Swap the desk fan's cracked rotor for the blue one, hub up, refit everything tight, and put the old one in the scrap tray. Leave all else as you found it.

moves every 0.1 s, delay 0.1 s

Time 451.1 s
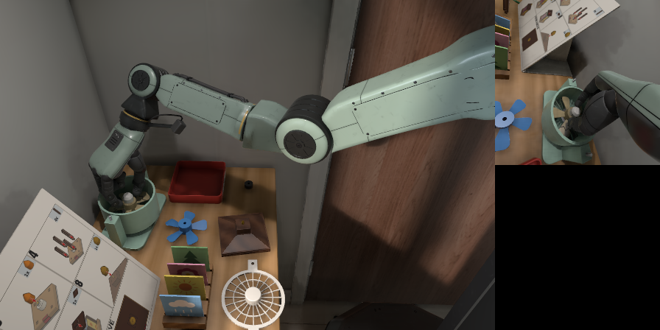C541 R430648394500600501428501430015t519532649i520580650m508552589r487548580e524594382

R500500500500523501500
R500500500500527501500
R501500500500530500500
R500500500500532501500
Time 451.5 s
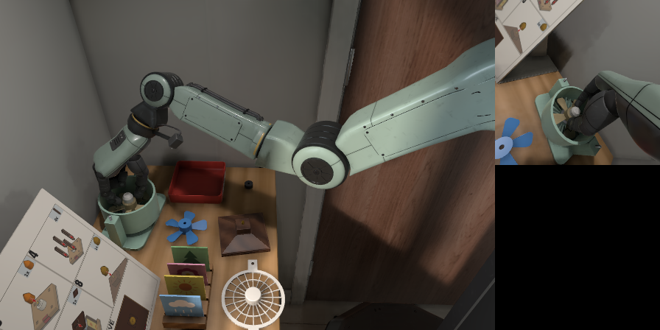C541 R430648394500600501407500462015t519532649i520580650m508552589r487548580e532604376

R499500500500533501500
R500500500500533501500
R500500500501533500500
R500501499501533500500
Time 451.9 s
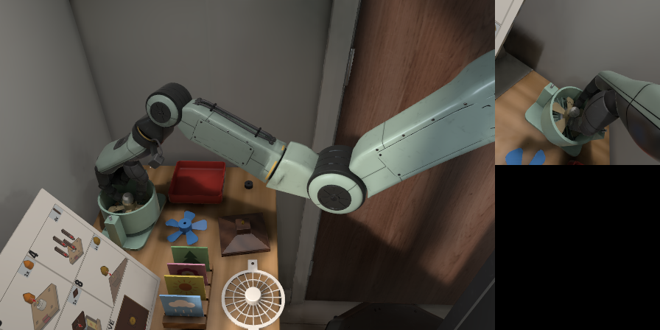C541 R430648394499600500401499512015t519532649i520580650m508552589r487548580e538612369

R500500499500533500500
R500500500500533500500
R500500500501533500500
R500500500501533500500
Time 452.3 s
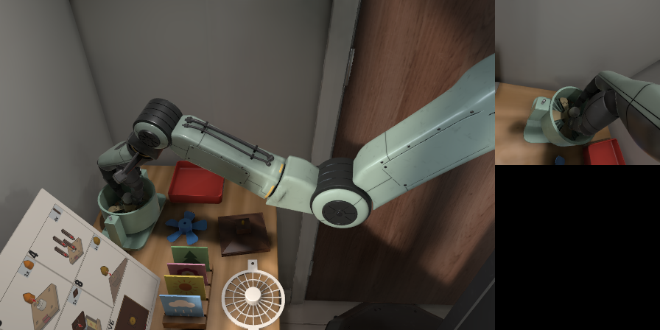C541 R430648394498600499419499559015t519532649i520580650m508552589r487548580e538614362

R499500499501533500500
R499500499500531500500
R499499500500528500500
R500499501500525499500
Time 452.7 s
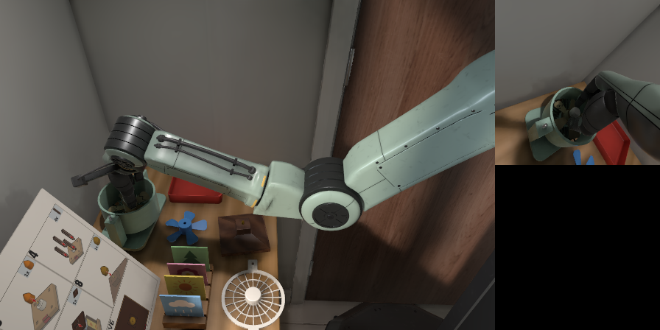C541 R429648393497600500457499590015t519532649i520580650m508552589r487548580e532609357

R500500500499521498500
R500500500499516498500
R500500500499509498500
R500500500500503499500
